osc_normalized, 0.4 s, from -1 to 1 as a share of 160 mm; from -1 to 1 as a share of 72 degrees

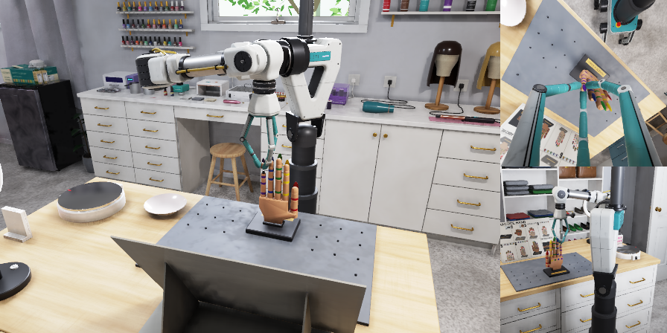R 353 -371 212, 0 0 -100, 57 82 0, 9, tips 0 -12 199, 10 5 199, -9 4 199. Base. Camera 1187 -799 611, -83 39 -40, 42 91 -1

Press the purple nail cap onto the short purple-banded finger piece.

[0.015, 0.006, -0.052, -0.007, -0.014, 0.000, 1.00, 0.000, 0.000, 0.000, 0.000, 0.000, 0.000, 0.000, 0.000, 0.000, 0.000, 0.000, 0.000]
